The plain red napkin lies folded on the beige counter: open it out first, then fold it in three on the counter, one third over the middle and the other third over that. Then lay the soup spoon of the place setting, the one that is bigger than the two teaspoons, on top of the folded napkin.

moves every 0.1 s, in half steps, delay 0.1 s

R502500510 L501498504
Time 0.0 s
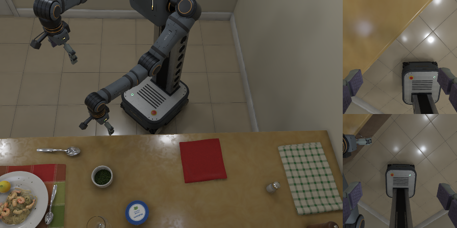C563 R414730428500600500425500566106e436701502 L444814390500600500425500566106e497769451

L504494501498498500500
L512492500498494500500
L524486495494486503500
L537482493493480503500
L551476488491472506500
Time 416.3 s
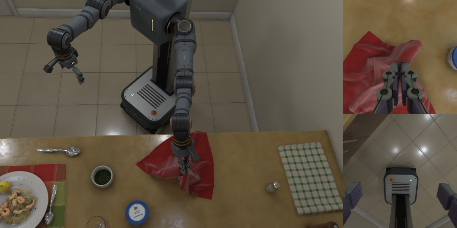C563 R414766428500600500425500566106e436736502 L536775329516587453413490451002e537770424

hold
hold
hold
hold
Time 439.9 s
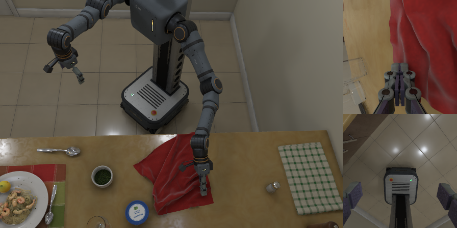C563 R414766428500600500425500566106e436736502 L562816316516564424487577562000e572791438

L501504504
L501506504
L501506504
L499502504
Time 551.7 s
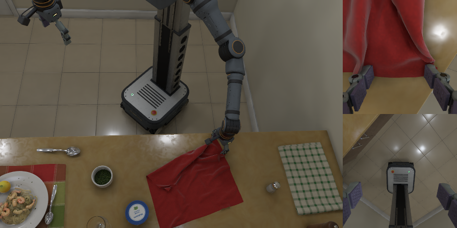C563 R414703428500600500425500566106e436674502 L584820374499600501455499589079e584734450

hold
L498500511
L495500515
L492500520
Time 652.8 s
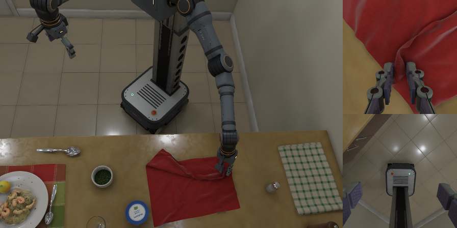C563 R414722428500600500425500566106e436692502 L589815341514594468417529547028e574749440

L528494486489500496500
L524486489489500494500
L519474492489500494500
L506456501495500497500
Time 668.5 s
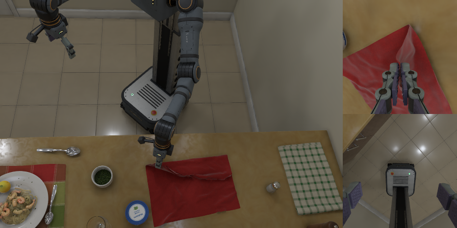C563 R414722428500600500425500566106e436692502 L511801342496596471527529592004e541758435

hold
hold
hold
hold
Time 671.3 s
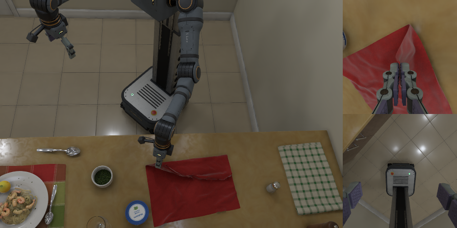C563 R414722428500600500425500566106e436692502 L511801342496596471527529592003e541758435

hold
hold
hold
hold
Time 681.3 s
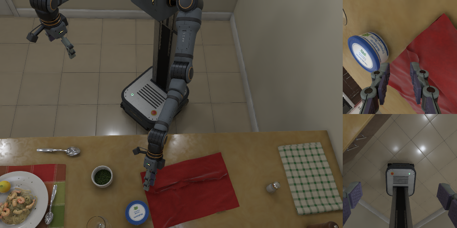C563 R414722428500600500425500566106e436692502 L502807321490578438549558565032e533758435

hold
hold
hold
hold
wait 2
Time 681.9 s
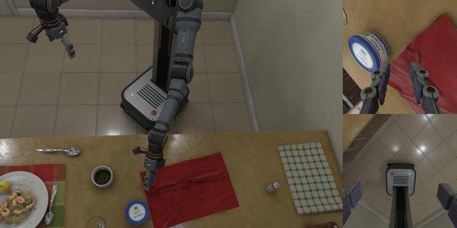C563 R414722428500600500425500566106e436692502 L502807321489578438548558565032e533758435

L499496506
hold
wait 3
L506492511502496502468
L514486518505492503500
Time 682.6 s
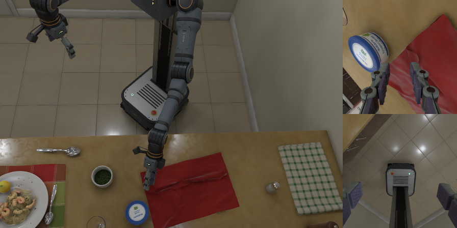C563 R414722428500600500425500566106e436692502 L502807322489578438548558565032e533758435

L525480526511486504500
L535476534516482507500
L545474542520478508500
L550472547522474510500
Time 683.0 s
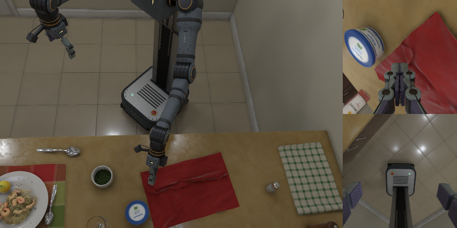C563 R414722428500600500425500566106e436692502 L505805325491581442542556571000e536760436

L555476551527470511500
L555480551527468511500
L554486549529466513500
L552492547527466511500
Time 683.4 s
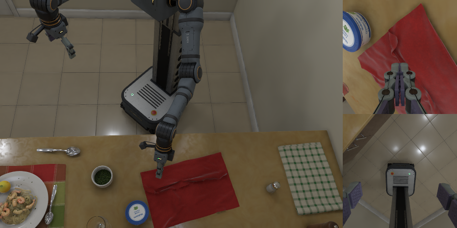C563 R414722428500600500425500566106e436692502 L513801332495587451528548583000e543760436

L553498545527466511500
L551504543526466509500
L551508541524464508500
L549512542524464508500
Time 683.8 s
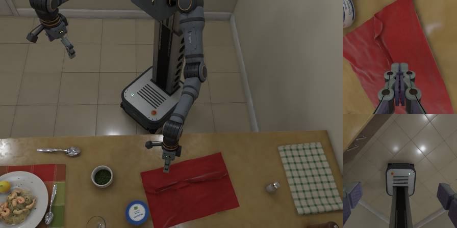C563 R414722428500600500425500566106e436692502 L521801338497593463510538592000e548759436

L548518540524464508500
L544522536524464508500
L541524531522466506500
L536524528520470506500
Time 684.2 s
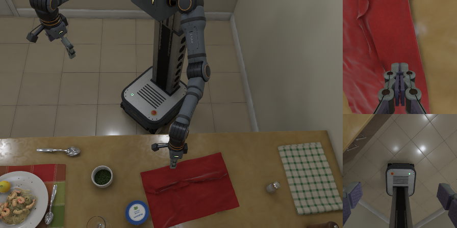C563 R414722428500600500425500566106e436692502 L528805343499596474491526596000e551758436

L528522521515476505500
L524518518511482504500
hold
L510504508504494501500
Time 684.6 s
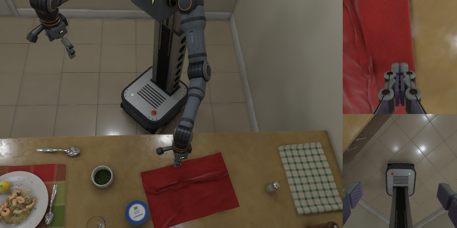C563 R414722428500600500425500566106e436692502 L532808345499598482478518596000e552757436

L503498507
hold
hold
hold
L501500504
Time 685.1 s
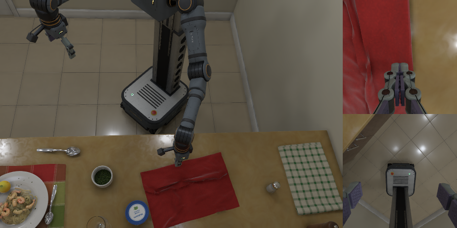C563 R414722428500600500425500566106e436692502 L533809346499599483476516596000e552757435

L501506504
L501512504
L501518504
L501524504502500500500
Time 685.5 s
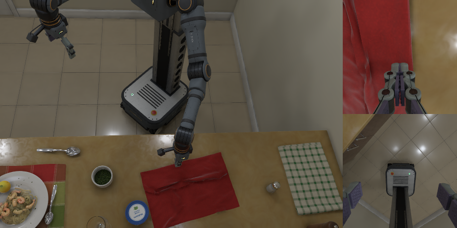C563 R414722428500600500425500566106e436692502 L533810346499599483476516596000e552757435

L501528504
L501528504
L499526504
L501520504
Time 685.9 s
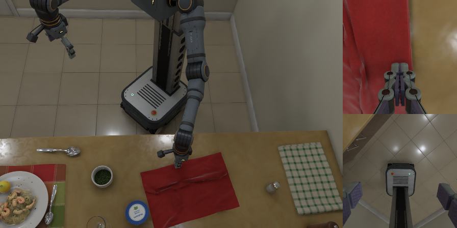C563 R414722428500600500425500566106e436692502 L533815346499599484476515596000e550757435

L501516504500500500500
hold
hold
hold
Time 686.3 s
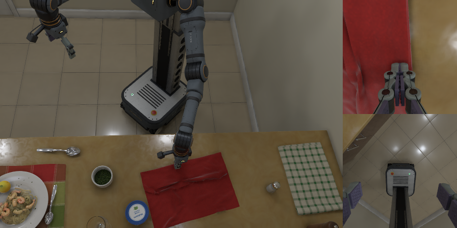C563 R414722428500600500425500566106e436692502 L533818346499599485476515596000e549757435

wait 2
L501500504
hold
L501500504
hold
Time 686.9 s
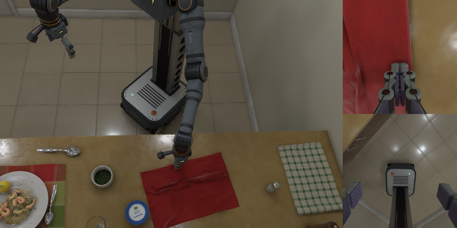C563 R414722428500600500425500566106e436692502 L533818346499599485476515596000e549757435

hold
L501498504
L501500504
hold
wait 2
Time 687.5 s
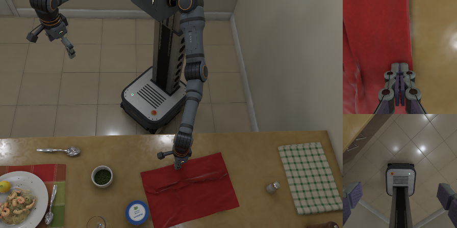C563 R414722428500600500425500566106e436692502 L533819345499599485476515596000e548757435

hold
hold
L499500504
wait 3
L499502504
hold
hold
L500504508
L500504512502502500500
L500504520502504500500
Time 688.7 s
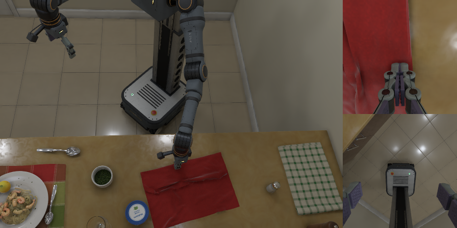C563 R414722428500600500425500566106e436692502 L533819346500599484476515596000e548757435

L501504528
L503504536504506499500
L504504540504508499500
L502504544504508499500
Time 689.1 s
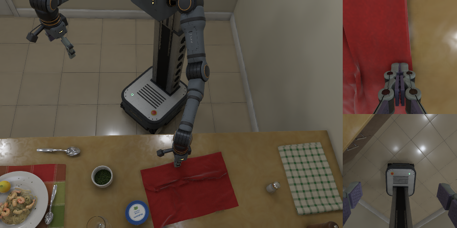C563 R414722428500600500425500566106e436692502 L533819349500599485479514597000e551759437

L502502544504508499500
L500502545506508499500
L502504544508508500500
L502504544508508500500
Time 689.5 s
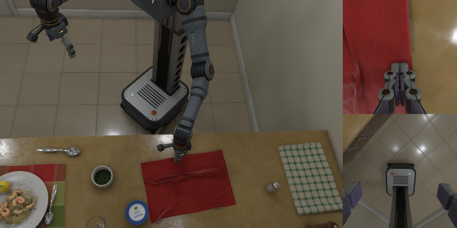C563 R414722428500600500425500566106e436692502 L533819355500599487483513598000e557762440

L502504544508508500500
L502502542506508501500
L501504538506508499500
L502504532
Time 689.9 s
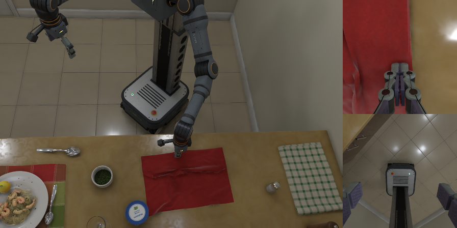C563 R414722428500600500425500566106e436692502 L533819360500599490487510599000e561763442

L501504526504504499500
L502504520
L502504512502502502500
L502504508
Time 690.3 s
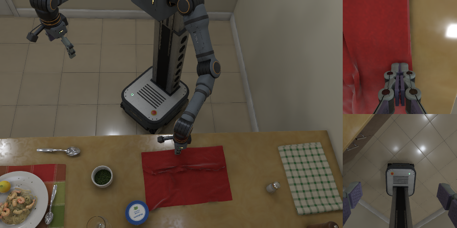C563 R414722428500600500425500566106e436692502 L533819364500600491489509599000e564763444

hold
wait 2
L502504510502500500500
L501504514
L500504522504502499500
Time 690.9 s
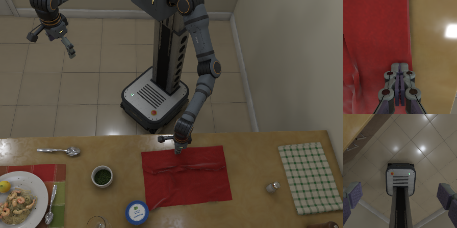C563 R414722428500600500425500566106e436692502 L533819364499600492490508599000e565763444

L499504529
L499504537504504499500
L500504541506504501500
L498502543506506501500
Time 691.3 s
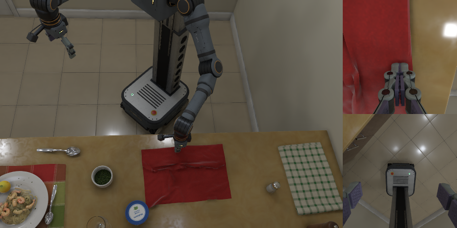C563 R414722428500600500425500566106e436692502 L533819367500600493491507599000e567763445

L499502545508506500500
L498502543
L499502539506504501500
L500502531
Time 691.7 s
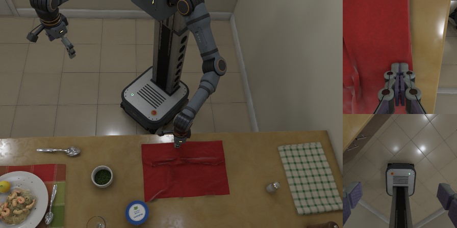C563 R414722428500600500425500566106e436692502 L533819373500600496494504600000e571762447

L499502525504502501500
hold
L500502512
hold
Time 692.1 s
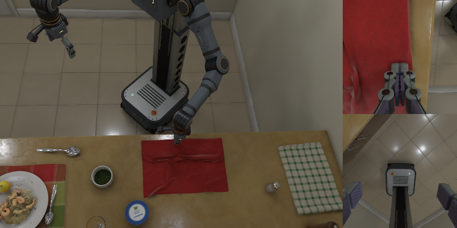C563 R414722428500600500425500566106e436692502 L533819376499600498495502600000e574761448

L501502506
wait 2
L501490504
L501480504500502500500
L500466502500504500500
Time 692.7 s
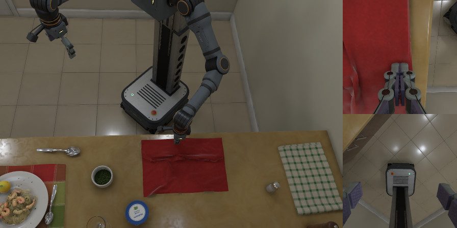C563 R414722428500600500425500566106e436692502 L533819376499600498495502600000e574761448

L498454500500510500500
L487450494502518500500
L473450487502528500500
L457458476502536500500
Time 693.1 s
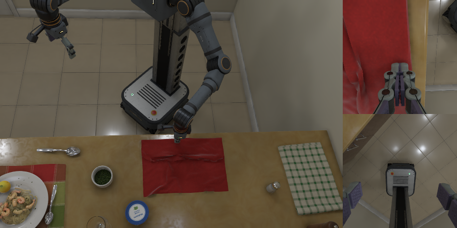C563 R414722428500600500425500566106e436692502 L532814376499600499499501600000e575758447

L443464468502540500500
L436474463500542500500
L432480464500542500500
L431488469498544500500
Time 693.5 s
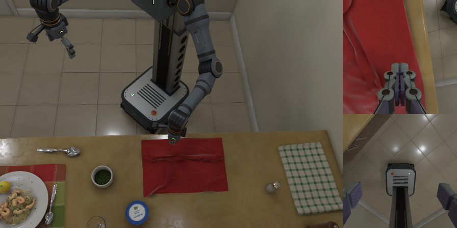C563 R414722428500600500425500566106e436692502 L525808371499600500518500598000e564762443

L431494471496542501500
L430500473494542501500
L430506475494542501500
L433510478494538501500
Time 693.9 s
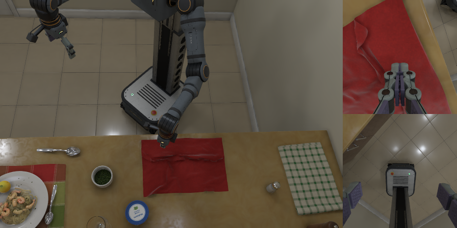C563 R414722428500600500425500566106e436692502 L515807366498600500539501592000e550764440

L440512483494534501500
L449512488494528501500
L462510491496522501500
L477506496
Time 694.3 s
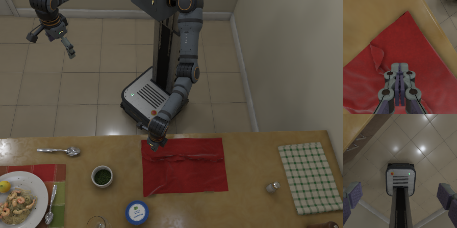C563 R413722428500600500425500566106e436692502 L505809363497600498556503583000e540763438

hold
hold
hold
hold
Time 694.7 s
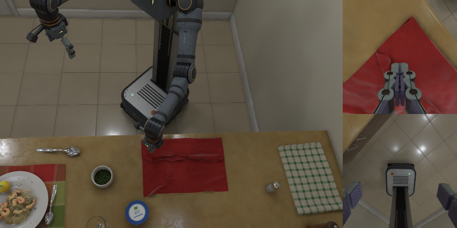C563 R414722428500600500425500566106e436692502 L503810362497600498561504579000e536763438

L497498507498496500500
L494502509498492500500
L489506514500484500500
L487512519500480500500
L487518519500476500500
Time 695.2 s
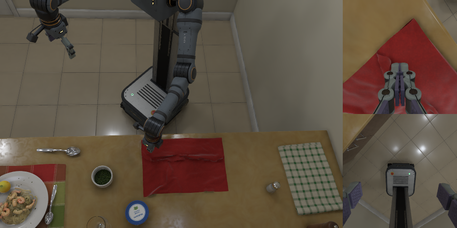C563 R414722428500600500425500566106e436692502 L502811362497600497558504581000e537764439

L489522516500474500500
L492524512
L495526507500488500500
L499524506
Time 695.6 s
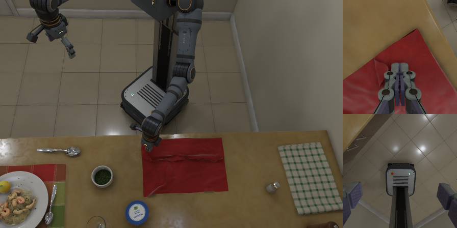C563 R414722428500600500425500566106e436692502 L500814364498600497547504588000e536766440

L501520504
L501512504
L501506504
hold
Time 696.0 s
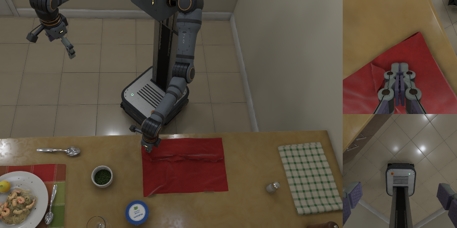C563 R414722428500600500425500566106e436692502 L500818365498600497546504589000e535766441

hold
hold
L501498504
L501500504
hold
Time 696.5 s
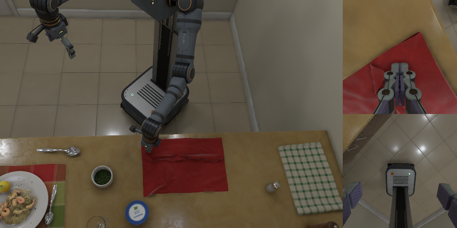C563 R414722428500600500425500566106e436692502 L500818365498600497546504589000e535766441

hold
L499498504
hold
hold
L501500504
L501502504
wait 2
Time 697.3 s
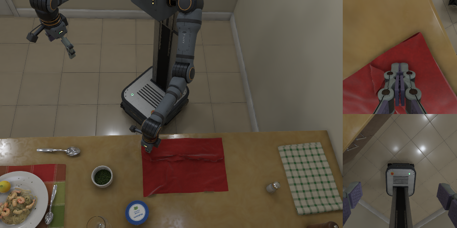C563 R414722428500600500425500566106e436692502 L500819365498600497546504589000e535767441

hold
hold
L494500491502500500528
L488500480
L488500480
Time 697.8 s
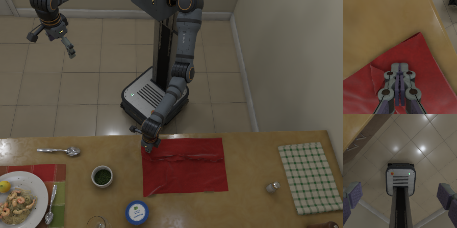C563 R414722428500600500425500566106e436692502 L500819364498600497546504589002e535766441

hold
L497504496
hold
hold
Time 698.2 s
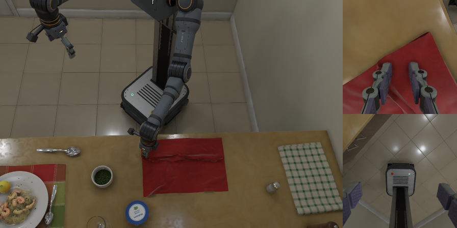C563 R414722428500600500425500566106e436692502 L498818362498600498546503589028e531763438

hold
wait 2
L494506491500500500527
L490508482502500500500
L488508482
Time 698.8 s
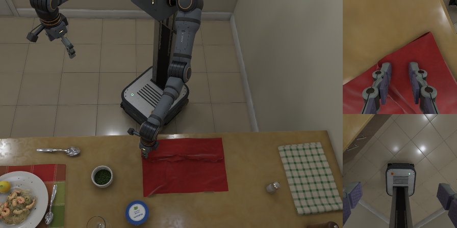C563 R414722428500600500425500566106e436692502 L498818361498600498546503589029e531762438

hold
hold
hold
hold
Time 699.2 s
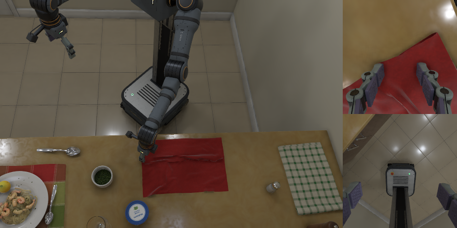C563 R414722428500600500425500566106e436692502 L497819359498600499546501589055e527758436

hold
hold
hold
L500488502
L500474502
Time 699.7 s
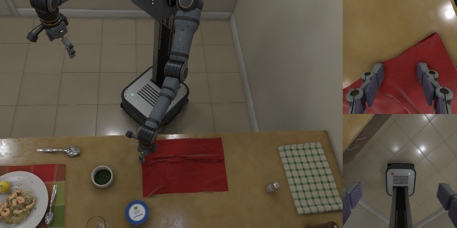C563 R414722428500600500425500566106e436692502 L497819359498600499546502589055e526758436

L502462502498494500500
L505452503498488500500
L507454507498476500500
L511458506500466500500
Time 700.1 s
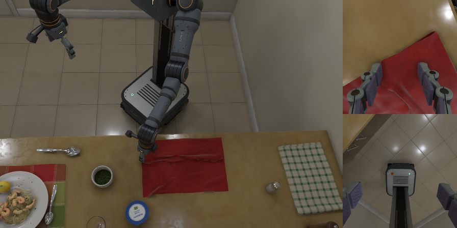C563 R414722428500600501425500566106e436692502 L497815358498600498544502590055e528759436

L517466505500456500500
L523470504500452502500
L529474505498450502500
L536474505498450502500
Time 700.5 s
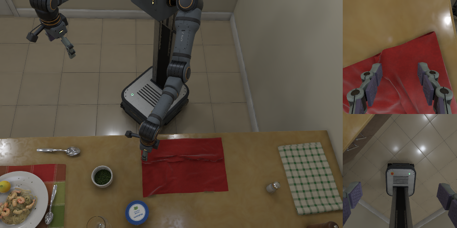C563 R414722428500600500425500566106e436692502 L499810358499600498525503597055e530759436

L540478507498450502500
L546478505498452502500
L550480507500452500500
L554482506500452500500
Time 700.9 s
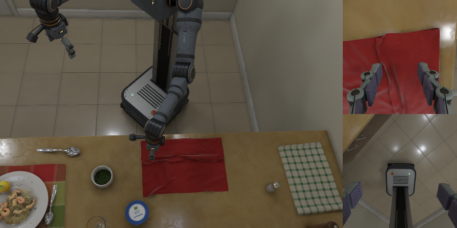C563 R414722428500600500425500566106e436692502 L504806359498600496500504600055e536760436

L554484508500450500500
L556486507498450502500
L556486507498450502500
L558488507498452502500
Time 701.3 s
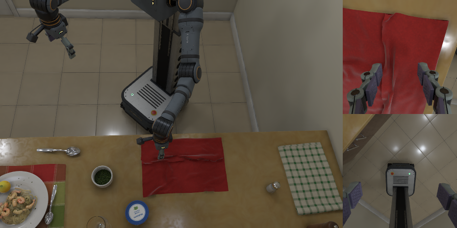C563 R414722428500600500425500566106e436692502 L512804359499600495474504597055e543761437

L558488505498452502500
L558490505498452502500
L556492505498450502500
L552492504500450502500
